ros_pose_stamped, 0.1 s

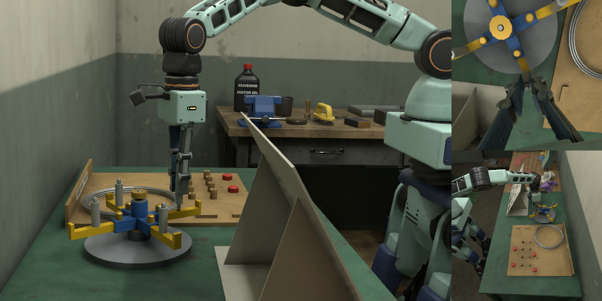R 609 137 967, 0 0 -100, 38 -92 0, 14. Base. Camera 640 1147 1249, -12 -97 -21, -99 11 4
pose: {position: {x: 0.6086, y: 0.1367, z: 0.9673}, orientation: {x: -0.981, y: -0.194, z: -0.002, w: 0.001}}
gripper: {position: 0.0135}
base: {forward: 0.0000, left: 0.0000, turn_left: 0.000}

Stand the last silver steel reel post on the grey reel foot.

pose: {position: {x: 0.6085, y: 0.1368, z: 0.9654}, orientation: {x: -0.981, y: -0.194, z: -0.002, w: 0.001}}
gripper: {position: 0.0071}
base: {forward: -0.0001, left: -0.0001, turn_left: 0.000}
